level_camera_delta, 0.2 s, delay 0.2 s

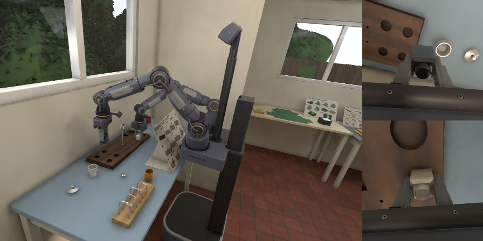R -247 675 1258, 0 100 0, 95 0 -31, 31. L -369 508 905, -1 100 0, -10 0 -99, 31. Base. Camera 721, 4 37 93, 99 -11 0

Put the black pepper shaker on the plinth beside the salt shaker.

R500500501500500500513 L500500500500500500469 B500500500
